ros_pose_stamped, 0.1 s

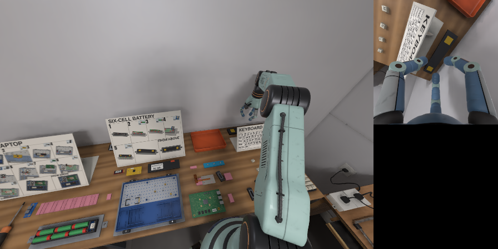R 520 -423 196, 2 0 -100, 98 -19 2, 39, tips 0 -28 147, 24 14 147, -24 14 147. Base. Camera 46 181 754, 67 -25 -70, -35 -94 0
pose: {position: {x: 0.5204, y: -0.4228, z: 0.1961}, orientation: {x: 0.770, y: 0.638, z: 0.006, w: 0.007}}
gripper: {position: 0.0391}
thumb: {thumb_x: 0.0000, thumb_y: -0.0277, thumb_z: 0.1470}
index: {index_x: 0.0235, index_y: 0.0140, index_z: 0.1470}
middle: {middle_x: -0.0239, middle_y: 0.0140, middle_z: 0.1471}
base: {forward: 0.0000, left: 0.0000, turn_left: 0.000}

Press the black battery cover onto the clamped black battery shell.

pose: {position: {x: 0.5271, y: -0.4323, z: 0.1959}, orientation: {x: 0.770, y: 0.638, z: 0.007, w: 0.012}}
gripper: {position: 0.0392}
thumb: {thumb_x: 0.0000, thumb_y: -0.0269, thumb_z: 0.1470}
index: {index_x: 0.0235, index_y: 0.0135, index_z: 0.1470}
middle: {middle_x: -0.0239, middle_y: 0.0141, middle_z: 0.1470}
base: {forward: 0.0000, left: 0.0001, turn_left: 0.000}
